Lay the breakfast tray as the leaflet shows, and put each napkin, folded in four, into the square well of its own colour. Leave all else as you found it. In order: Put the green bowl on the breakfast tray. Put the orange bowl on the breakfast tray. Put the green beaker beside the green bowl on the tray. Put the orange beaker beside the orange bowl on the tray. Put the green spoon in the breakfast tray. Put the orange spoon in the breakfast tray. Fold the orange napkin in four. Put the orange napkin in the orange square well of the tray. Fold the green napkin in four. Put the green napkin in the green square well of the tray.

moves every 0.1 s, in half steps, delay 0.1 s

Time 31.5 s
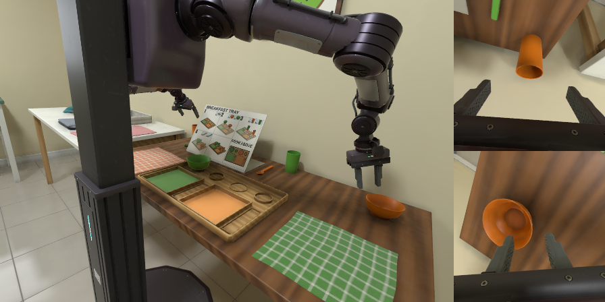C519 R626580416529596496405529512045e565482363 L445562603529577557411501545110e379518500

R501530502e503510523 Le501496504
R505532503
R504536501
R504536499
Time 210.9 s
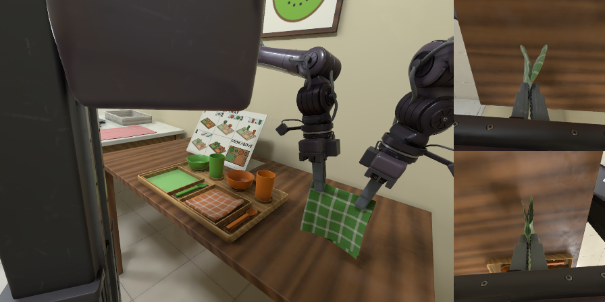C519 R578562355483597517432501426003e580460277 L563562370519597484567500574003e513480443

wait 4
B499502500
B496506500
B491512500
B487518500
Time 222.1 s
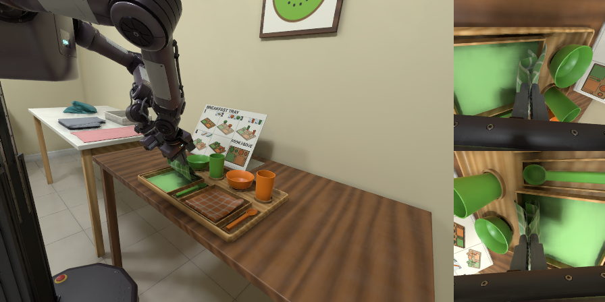C519 R464582447515584552445551434003e466477351 L448582461551583520554450567003e397493519

R489504487502500499500 L488504489
R490502491 L490504491500500498500
R493502494e496512491 L493502494
R497500497e498512491
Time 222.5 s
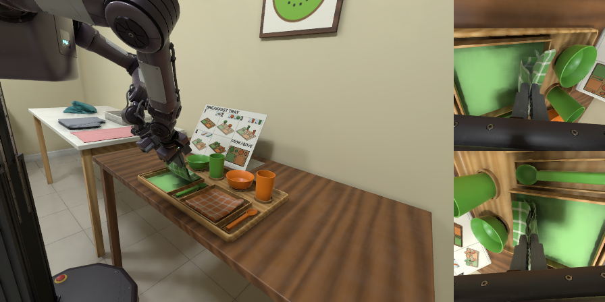C519 R462583445515583553445552435003e466478349 L446583459552583521554449567003e397495518

Le502502499
hold
L498498500
hold
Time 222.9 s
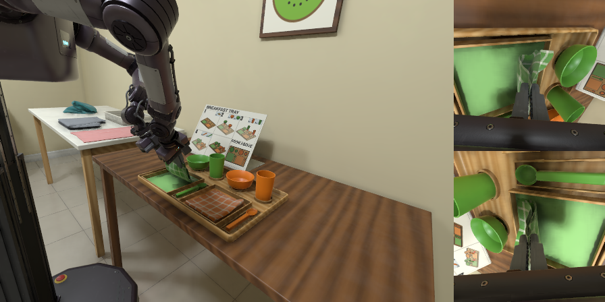C519 R462583445515583553445552435003e465479348 L446583459552583521554449567003e398495517

hold
R497502497 L497502497
R495506495500500498500 L495508495
R494512492 L493512494
R492516492 L492516492502500499500
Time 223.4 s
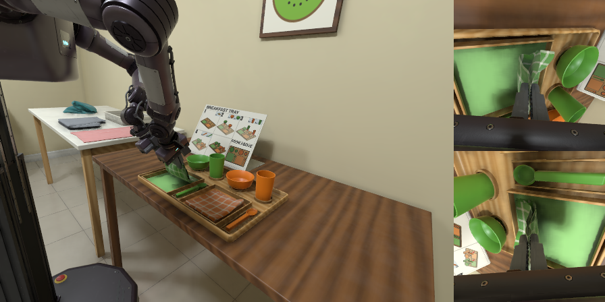C519 R462584444516583553445552435003e465480347 L446585458552583521554449567003e398496517

R490520491e492524490 L488522489
R490522489502500499500e488532483 L486524488
R489524487e491526485 L487524486
R487524485 L487524486502500499500
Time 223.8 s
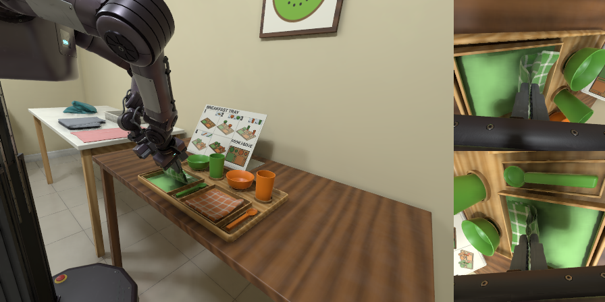C519 R460589442516583554446553435003e463486345 L443590456553582522553448566003e400497514

R485522484500500498500 L485522486
R485520486 L483522486
R483520484502500499500e489522485 L483520484
R485518484e485528478 L482518481500500498500
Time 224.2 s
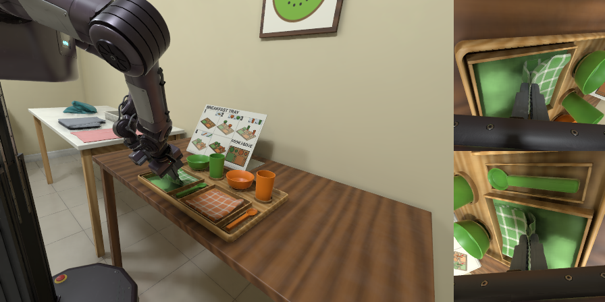C519 R457594439517582554446554435003e462490342 L441595453553581523553447566003e402501510

R485516484e488522483 L484514482
R487514485500500498500 L487512486
R488510489 L490510491
R491508494 L493506496
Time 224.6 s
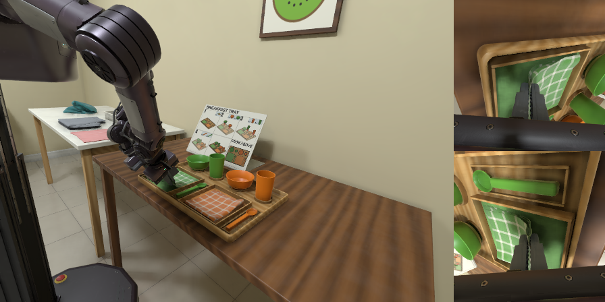C519 R454598435518582555447555436003e459493339 L438598449554581523553446566003e403503507

L496502499502500500500
R498500500
hold
hold
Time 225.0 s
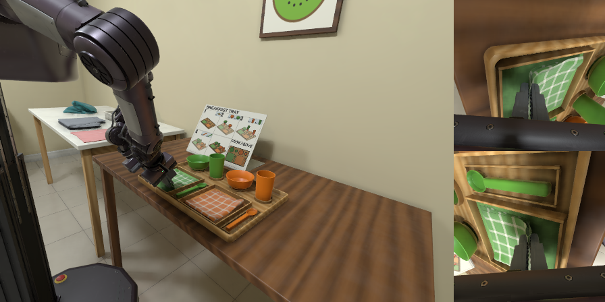C519 R453599435518582555447555436003e459493339 L437599449554581524553446565003e402504506

hold
hold
R498498501
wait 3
R498500500500500500516 L498500500500500498516
hold
hold
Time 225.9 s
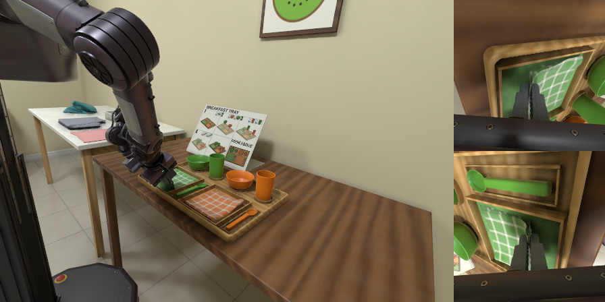C519 R453599435518582555447555436003e459494339 L437599449554581524553445565003e403504506

hold
hold
hold
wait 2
R496494499 L495496497498500501500
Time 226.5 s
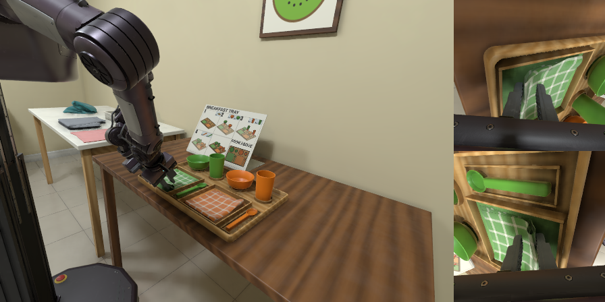C519 R453599435518582555446555436019e459494340 L437599449555580524552445565019e403504506

R493492494498500501500 L493492494495500503500
R492490492495500505500 L490488491495500505500
R488486489492500506500 L488486489495500505500
R487482486492500506500 L488482489492500506500e487500511
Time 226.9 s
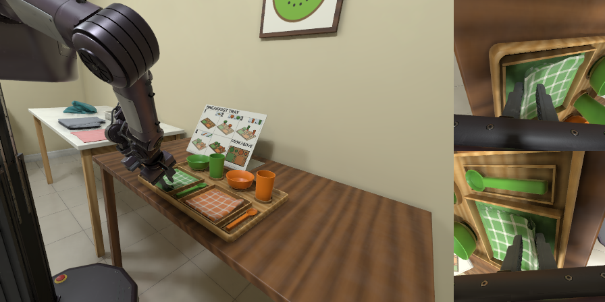C519 R452597433515584552445551434019e460492338 L436597447552583521554450567019e400505508

R485480486492500508500 L486480488490500508500
R487480486489500510500 L487478485490500508500
R485478486489500510500 L487478485489500510500
R488476489490500508500 L487476486489500510500
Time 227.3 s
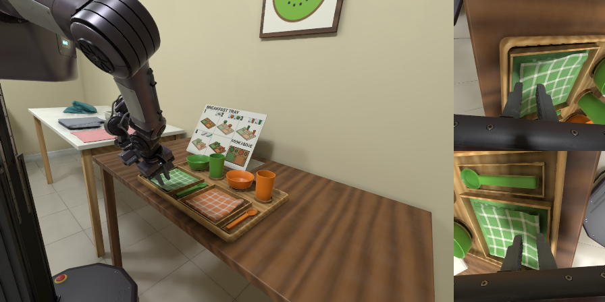C519 R449593430509588546441542431019e461488337 L433593444546588514557459571019e396506511

R490474491488500507500 L490474491490500508500
R493474496489498510500 L493472494490500508500
R496472499489500510500 L497472497492500508500
R497472497490500508500 L496472499492500508500
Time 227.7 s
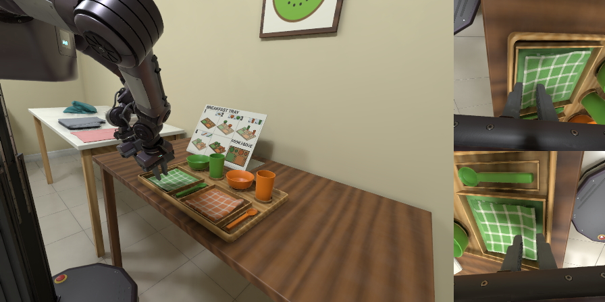C519 R448587429503592539439533428019e462484338 L432587443540591507560468573019e391508514

R496472499490500508500 L496472499492500508500
R498472500490500508500 L496472499490500508500
R498472500492500508500e508478518 L498474500490500508500
R496476499492500506500 L500478502492500506500
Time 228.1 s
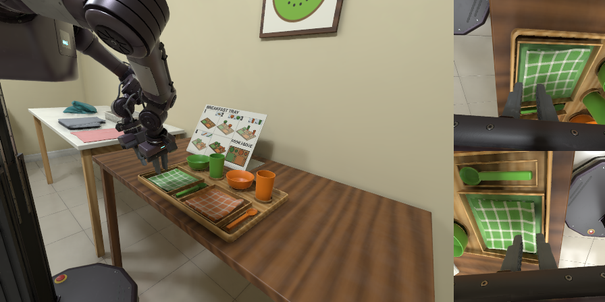C519 R448581429497594533437524426019e464480341 L431581443534594500562477575019e389506516

R496480499492500506500 L498480500495500505500
R498484500495500505500 L499484498497500505500
R500488500497500503500 L500488498497500503500
L499494498498500501500
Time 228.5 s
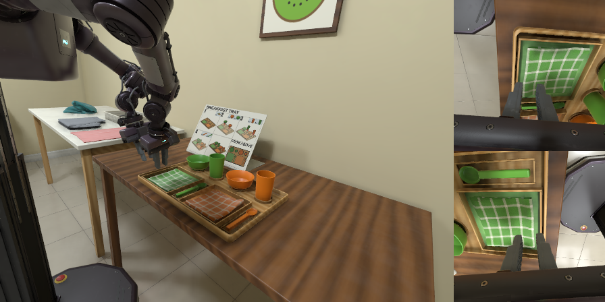C519 R448578429494595529436519425019e465478343 L432578443531595497562482576019e390505516

R498498500 L498496500
hold
hold
R499494496500500500508 L494494501500500500508
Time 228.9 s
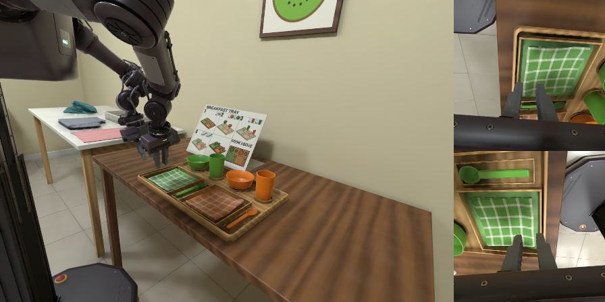C519 R448577429493596529436518425019e465477343 L432577443530595497563483576019e390505517

R502488492500500500523 L489490501500500500523e505492505
R505482489 L484484504e512480509
R506478485500500500540 L482478508500500500540e516470512
R509472482500500500539 L477472509500500500529e516462512
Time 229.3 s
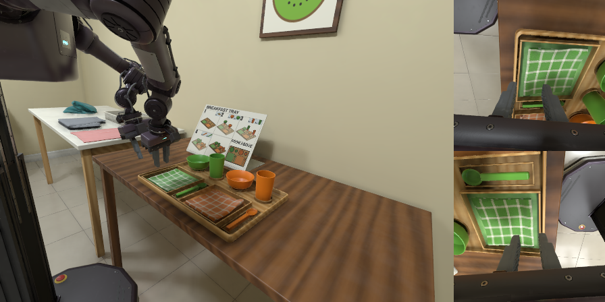C519 R449574426493596529436518425040e464475340 L429574444531595496563483576050e392501519

R512468478500498500540 L473468508500500500537e516460512
R512466476500498500532 L473466508e516458510
R510468478500500500533 L475466508502500500524e517458508
R509472480 L478470507e517458506
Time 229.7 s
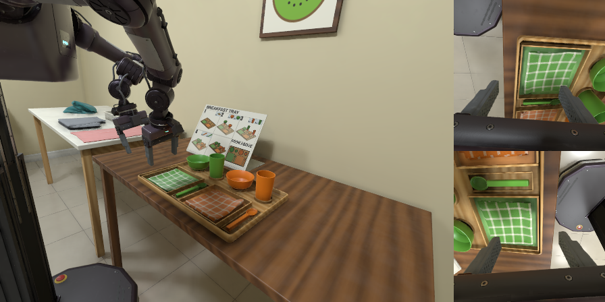C519 R452567421493595529437518425098e463470333 L424566446531595497562482576101e395492521

R506476483500500500512 L480474505500500500509e517460506
R503482486 L484480504e513466507
R504486491 L488486505e507476506
R501490496 Le501486502
